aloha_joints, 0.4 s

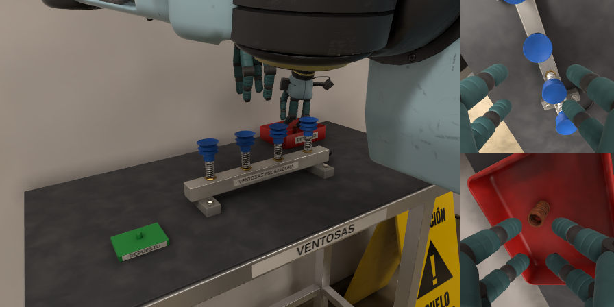R joints 98 24 -125 58 -75 51 52, 667 -216 58, 31 1 -95, -90 34 -29, 25, tips 19 -21 131, 19 20 131, -19 16 129, -19 -15 129. L joints 99 24 -87 96 98 -95 -127, 451 42 208, 0 0 -100, 94 -34 0, 50, tips 19 33 131, 19 -33 131, -19 -33 131, -19 32 131. Torso joints 709. Base. Camera -96 381 333, 83 -43 -36, -48 -88 -5
[1.724, 0.417, -1.526, 1.673, 1.714, -1.664, -2.224, 0.45, 0.019, 0.033, 0.131, 0.019, -0.033, 0.131, -0.019, -0.033, 0.131, -0.019, 0.032, 0.131, 1.704, 0.416, -2.186, 1.017, -1.315, 0.893, 0.909, 0.22, 0.019, -0.021, 0.131, 0.019, 0.020, 0.131, -0.019, 0.016, 0.129, -0.019, -0.015, 0.129, 0.709, 0.000, 0.000, 0.000]

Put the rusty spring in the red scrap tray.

[1.724, 0.417, -1.526, 1.674, 1.714, -1.664, -2.223, 0.45, 0.019, 0.033, 0.131, 0.019, -0.033, 0.131, -0.019, -0.033, 0.131, -0.019, 0.032, 0.131, 1.965, 0.586, -2.194, 1.370, -1.354, 1.011, 1.046, 0.23, 0.019, -0.021, 0.131, 0.019, 0.021, 0.131, -0.019, 0.021, 0.131, -0.019, -0.020, 0.131, 0.709, 0.000, 0.000, 0.000]
